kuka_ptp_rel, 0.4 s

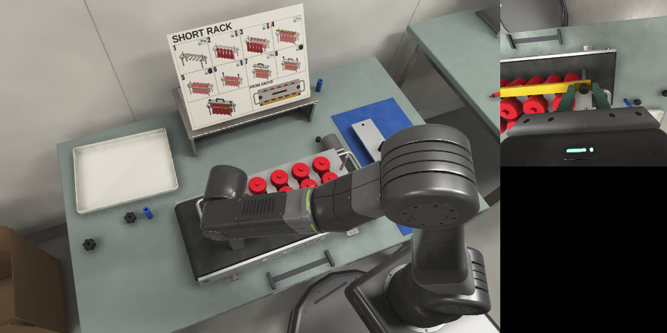R joints -50 36 88 0 55 60, 420 331 234, 0 0 -100, 17 99 0, 34. Torso joints 467. Base. Camera 130 457 1082, 43 -26 -87, -50 -86 1

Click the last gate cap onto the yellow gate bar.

PTP_REL {A1 0.83, A2 -4.04, A3 -1.82, A4 0.02, A5 5.85, A6 -0.86}
GRIP(34.7)
